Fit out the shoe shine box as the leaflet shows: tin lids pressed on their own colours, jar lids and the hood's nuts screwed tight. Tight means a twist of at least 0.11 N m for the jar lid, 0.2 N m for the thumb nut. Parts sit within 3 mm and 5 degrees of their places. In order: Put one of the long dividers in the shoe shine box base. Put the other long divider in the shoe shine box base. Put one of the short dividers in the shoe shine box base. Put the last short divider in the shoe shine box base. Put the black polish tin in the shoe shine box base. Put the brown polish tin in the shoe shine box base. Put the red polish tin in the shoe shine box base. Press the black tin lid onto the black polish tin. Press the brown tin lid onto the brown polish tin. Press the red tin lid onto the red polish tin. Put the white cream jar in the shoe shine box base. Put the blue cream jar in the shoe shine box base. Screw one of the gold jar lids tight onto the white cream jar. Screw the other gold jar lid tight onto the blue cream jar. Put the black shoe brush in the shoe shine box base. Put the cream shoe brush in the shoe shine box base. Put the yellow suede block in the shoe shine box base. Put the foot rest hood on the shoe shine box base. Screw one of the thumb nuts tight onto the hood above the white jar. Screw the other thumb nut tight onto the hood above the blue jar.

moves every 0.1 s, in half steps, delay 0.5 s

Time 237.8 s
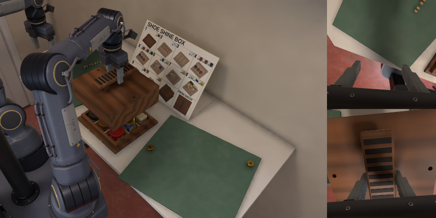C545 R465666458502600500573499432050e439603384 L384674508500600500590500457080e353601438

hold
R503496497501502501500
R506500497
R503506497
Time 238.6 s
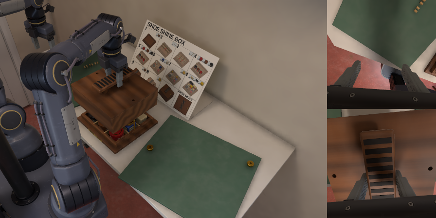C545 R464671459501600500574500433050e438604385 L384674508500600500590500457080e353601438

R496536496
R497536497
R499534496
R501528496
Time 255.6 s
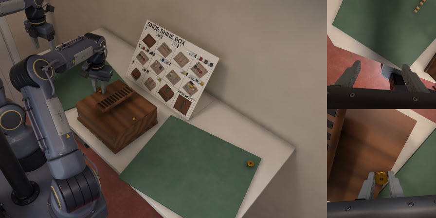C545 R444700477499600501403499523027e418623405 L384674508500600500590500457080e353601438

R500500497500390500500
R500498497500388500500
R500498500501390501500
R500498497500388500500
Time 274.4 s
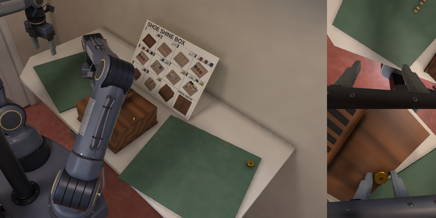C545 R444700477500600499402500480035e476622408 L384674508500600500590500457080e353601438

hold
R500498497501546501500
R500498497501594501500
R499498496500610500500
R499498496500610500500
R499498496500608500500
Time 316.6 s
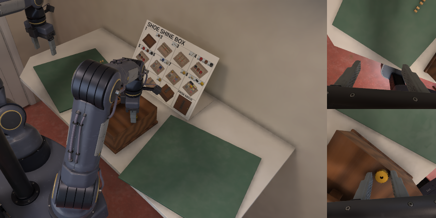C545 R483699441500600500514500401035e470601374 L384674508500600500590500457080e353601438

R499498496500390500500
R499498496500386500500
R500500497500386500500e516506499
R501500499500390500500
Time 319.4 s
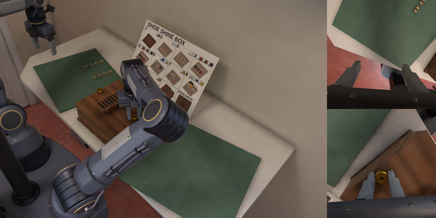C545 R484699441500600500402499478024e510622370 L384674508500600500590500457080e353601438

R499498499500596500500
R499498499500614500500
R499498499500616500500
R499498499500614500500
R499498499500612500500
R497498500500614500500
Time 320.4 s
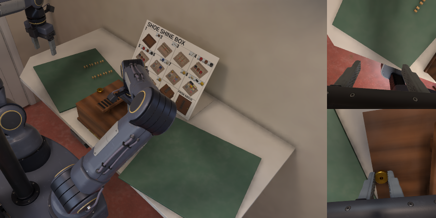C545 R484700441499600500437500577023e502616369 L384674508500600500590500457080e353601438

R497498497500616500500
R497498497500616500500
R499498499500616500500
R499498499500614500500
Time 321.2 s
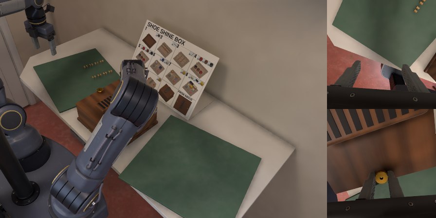C545 R484700441500600501588500548023e491609370 L384674508500600500590500457080e353601438

R499498499500614500500
R499498499500614500500
R499498499500614500500
R499500499500616500500e486496505
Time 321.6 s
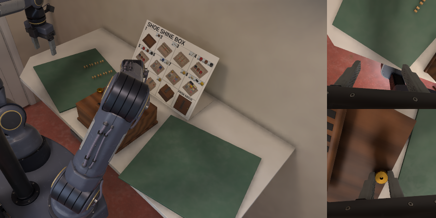C545 R484700441501600500593500464023e487606371 L384674508500600500590500457080e353601438

R499500499500616500500
R499500499501616501500
R499500499501614501500
R499500499500618500500
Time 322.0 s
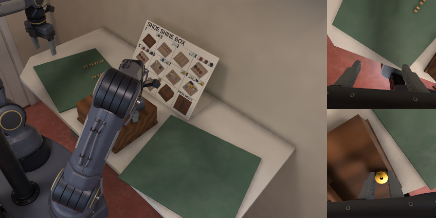C545 R484700441500600500533499406023e482604372 L384674508500600500590500457080e353601438

R499502499500620500500
R500500497500616500500
R499500496500610500500
R499498496500568500500
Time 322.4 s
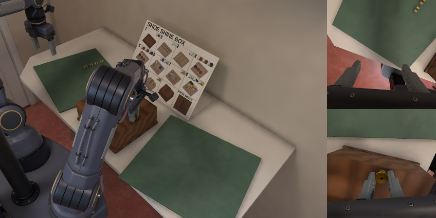C545 R484700441500600500450500413023e478603373 L384674508500600500590500457080e353601438

R499498496500524500500
hold
hold
R497498497499502501514
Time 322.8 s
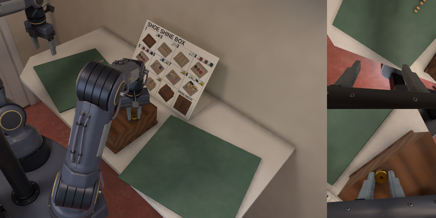C545 R484700441500600500401500483024e472602374 L384674508500600500590500457080e353601438

R497498497499502501511
R497498497500500500500
hold
hold
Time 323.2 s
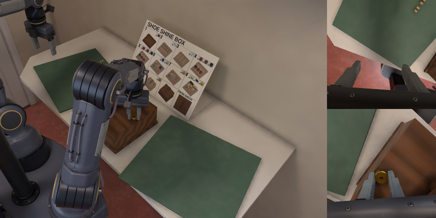C545 R484700441500600500400500503024e470601375 L384674508500600500590500457080e353601438

hold
hold
R500500497
hold
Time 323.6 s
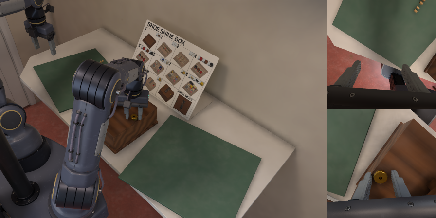C545 R483700441500600500400500503038e470601375 L384674508500600500590500457080e353601438

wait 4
R501500496
hold
hold
hold
R500480497e487496496
R503458494500498500500e480492486
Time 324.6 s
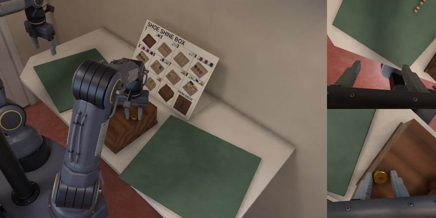C545 R483700441500600500400500503035e470602375 L384674508500600500590500457080e353601438

R504438490500484500500e492490469
R507430482500466500540e506492458
R512436472500450500540e512494452
R513452465500438500540e513496454
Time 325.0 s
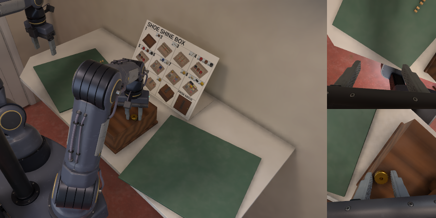C545 R484700441500600500400500503035e470601375 L384674508500600500590500457080e353601438

R515460463500432500540
R515468463500434500540
R513474462500432500540
R512478458500432500540
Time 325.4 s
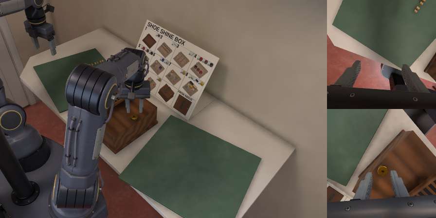C545 R485686439500600500401500485035e469600368 L384674508500600500590500457080e353601438

R513482459500432500528
R516484462500432500500
R517486463500432500500
R516486462499432499500
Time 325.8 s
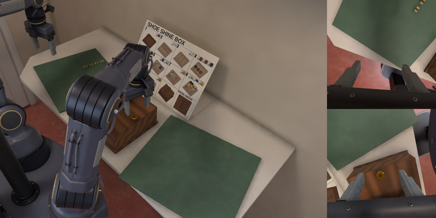C545 R488678431500600500420500439075e472599358 L384674508500600500590500457080e353601438

R516488462499434499500
R516488462500432500500
R516490462500432500500
R515492461500432500500
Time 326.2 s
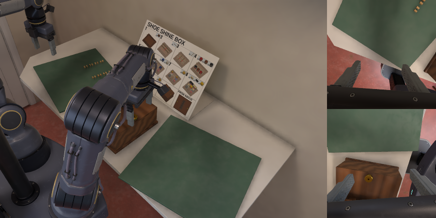C545 R492674422500600500467500405110e473600347 L384674508500600500590500457080e353601438

R513496462500432500500
R516498462499432499500
R517498463499434499500
R516500465500436500500
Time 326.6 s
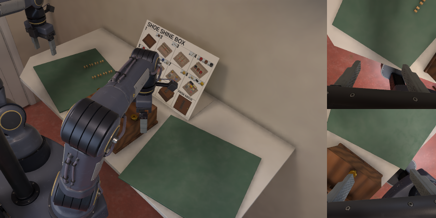C545 R496672414500600500518500402110e473600339 L384674508500600500590500457080e353601438

R512504469500444500500
R509506475500456500500
R507506482500468500500
R504506487500480500500
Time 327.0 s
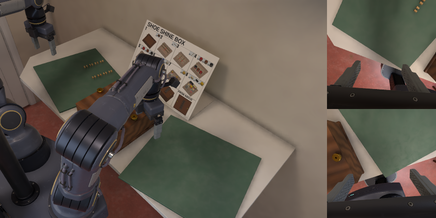C545 R499671407500600500559500419110e473601334 L384674508500600500590500457080e353601438

R503504492499490499500
hold
R499500499500500500500
hold
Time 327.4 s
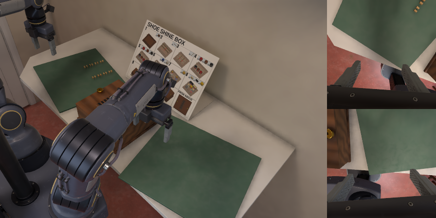C545 R501672401500600500585500448110e472602330 L384674508500600500590500457080e353601438

hold
hold
hold
hold
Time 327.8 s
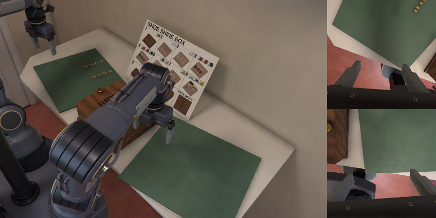C545 R502673400500600500589500454110e472603329 L384674508500600500590500457080e353601438

hold
hold
hold
hold
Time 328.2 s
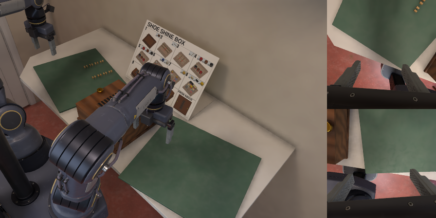C545 R502673400500600500589500454110e472602329 L384674508500600500590500457080e353601438

hold
hold
hold
hold
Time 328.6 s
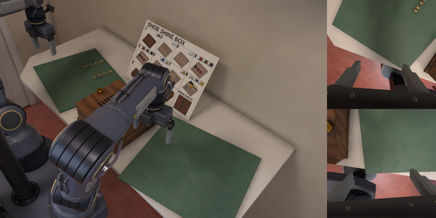C545 R502673400500600500589500454110e472602329 L384674508500600500590500457080e353601438

done
